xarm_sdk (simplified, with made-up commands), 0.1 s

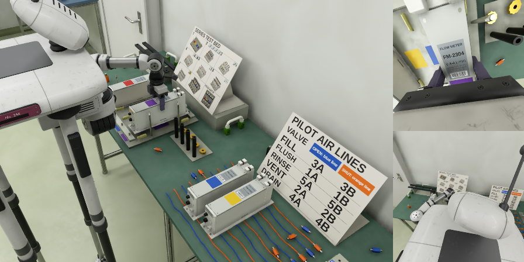R 577 180 131, 0 0 -100, -1 -100 0, 58. Base. Camera -15 -1045 1082, 42 64 -64, 84 -55 1
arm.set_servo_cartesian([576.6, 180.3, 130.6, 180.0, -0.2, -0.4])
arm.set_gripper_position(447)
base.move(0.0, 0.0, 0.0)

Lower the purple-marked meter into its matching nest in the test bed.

arm.set_servo_cartesian([576.8, 180.2, 118.9, 180.2, 0.3, -0.4])
arm.set_gripper_position(370)
base.move(-0.1, 0.2, 0.0)
